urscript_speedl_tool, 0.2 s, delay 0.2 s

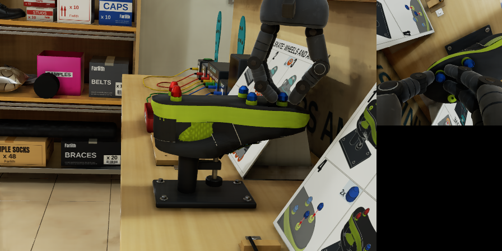R 177 150 826, 0 100 0, -93 0 38, 16, tips 0 -20 177, 15 18 178, -15 18 178. Base. Camera 359, 2 26 97, 100 -7 0

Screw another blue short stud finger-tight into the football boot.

speedl(in_tool([-0.007, -0.001, -0.002, 0.02, -0.02, -1.81]), a=5)
rq_move(229)
set_thumb([0.000, 0.000, 0.000])
set_index([0.000, 0.000, 0.000])
set_middle([0.000, 0.000, 0.000])
set_base([0.000, 0.000, 0.00])
